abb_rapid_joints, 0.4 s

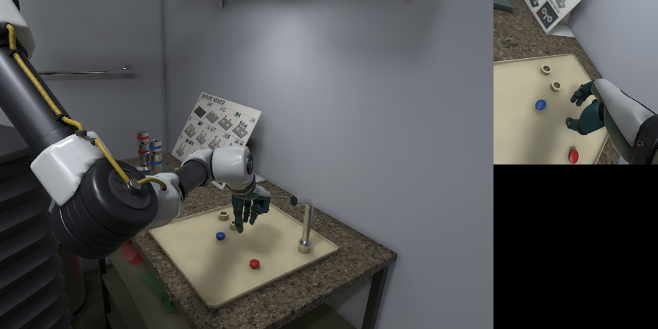R joints -14 46 103 34 -48 16, 399 -445 69, 1 0 -100, 100 -5 1, 33, tips 15 23 125, 24 71 126, 6 71 125, -10 40 66, -22 39 59. Torso joints 460. Base. Camera -305 -719 512, 87 34 -36, 38 -92 5
MoveAbsJ [-14.3,46.1,103.0,34.4,-48.4,16.3], vmax, fine, tool0;
g_MoveTo 32.7;
Set_thumb [15.0,22.8,124.6];
Set_index [23.9,70.5,125.7];
Set_middle [6.3,70.6,125.4];
Set_ring [-9.8,40.1,65.8];
Set_little [-21.6,38.7,59.4];
Set_torso [460.2];
Set_base [0.0,0.0,0.0];

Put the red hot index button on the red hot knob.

MoveAbsJ [-14.2,46.0,103.0,34.4,-48.5,16.2], vmax, fine, tool0;
g_MoveTo 32.5;
Set_thumb [15.0,22.8,124.3];
Set_ring [-9.9,40.4,65.6];
Set_little [-21.3,38.7,59.3];
Set_base [0.0,0.0,-8.0];
